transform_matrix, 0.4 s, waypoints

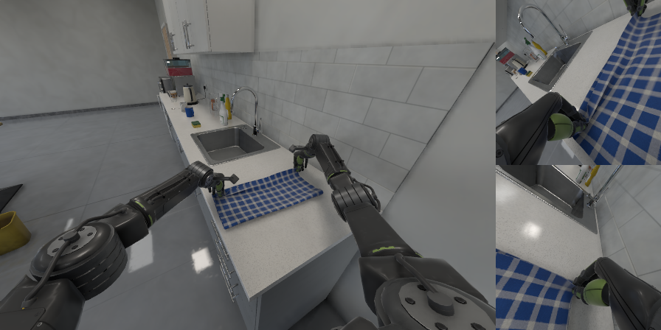R 601 -602 34, -4 0 -100, 95 -31 -4, 0, tips 16 48 124, 22 55 127, 5 43 122, -12 47 122, -28 49 109. L 618 -185 35, 5 -3 -100, -82 57 -5, 0, tips 17 -47 124, 22 -55 127, 5 -48 126, -12 -47 122, -28 -49 109. Head -28 33. Camera 103 -46 524, 74 -39 -55, -47 -88 0
right matrix: 0.311 0.950 -0.043 0.601 0.950 -0.311 0.000 -0.602 -0.013 -0.041 -0.999 0.034; gripper: 0.000; thumb: 0.016 0.048 0.124; index: 0.022 0.055 0.127; middle: 0.005 0.043 0.122; ring: -0.012 0.047 0.122; little: -0.028 0.049 0.109
left matrix: -0.569 -0.821 0.047 0.618 -0.822 0.569 -0.027 -0.185 -0.005 -0.054 -0.999 0.035; gripper: 0.000; thumb: 0.017 -0.047 0.124; index: 0.022 -0.055 0.127; middle: 0.005 -0.048 0.126; ring: -0.012 -0.047 0.122; little: -0.028 -0.049 0.109
head: -0.488 0.577

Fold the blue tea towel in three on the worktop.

right matrix: 0.311 0.950 -0.043 0.601 0.950 -0.311 0.000 -0.602 -0.014 -0.041 -0.999 0.034; gripper: 0.025; thumb: 0.015 0.024 0.124; index: 0.021 0.069 0.126; middle: 0.004 0.066 0.126; ring: -0.013 0.063 0.121; little: -0.028 0.068 0.109
left matrix: -0.569 -0.821 0.048 0.618 -0.822 0.569 -0.026 -0.184 -0.005 -0.054 -0.999 0.034; gripper: 0.021; thumb: 0.015 -0.026 0.124; index: 0.021 -0.068 0.126; middle: 0.004 -0.067 0.125; ring: -0.012 -0.068 0.122; little: -0.029 -0.066 0.110
head: -0.488 0.579
